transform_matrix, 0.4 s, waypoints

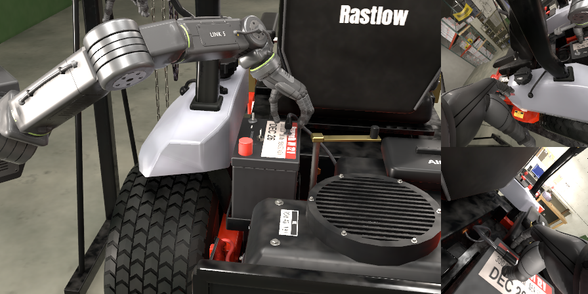R 588 -437 1319, 0 0 -100, 72 -69 0, 35, tips 13 15 104, 18 64 105, 3 63 105, -10 64 102, -23 66 91. L 404 -80 1495, 0 0 -100, -100 0 0, 81, tips 13 10 103, 18 -89 104, 3 -90 105, -11 -90 102, -24 -88 86. Camera -148 -1189 1780, 53 72 -45, 81 -59 0
right matrix: 0.695 0.719 -0.001 0.588 0.719 -0.695 0.001 -0.437 0.000 -0.001 -1.000 1.319; gripper: 0.035; thumb: 0.013 0.015 0.104; index: 0.018 0.064 0.105; middle: 0.003 0.063 0.105; ring: -0.010 0.064 0.102; little: -0.023 0.066 0.091
left matrix: 0.000 -1.000 -0.002 0.404 -1.000 0.000 0.002 -0.080 -0.002 0.002 -1.000 1.495; gripper: 0.081; thumb: 0.013 0.010 0.103; index: 0.018 -0.089 0.104; middle: 0.003 -0.090 0.105; ring: -0.011 -0.090 0.102; little: -0.024 -0.088 0.086

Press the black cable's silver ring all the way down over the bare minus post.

right matrix: 0.695 0.719 -0.001 0.588 0.719 -0.695 0.001 -0.438 0.001 -0.001 -1.000 1.312; gripper: 0.036; middle: 0.003 0.064 0.105
left matrix: 0.000 -1.000 -0.001 0.404 -1.000 0.000 0.001 -0.080 -0.001 0.001 -1.000 1.496
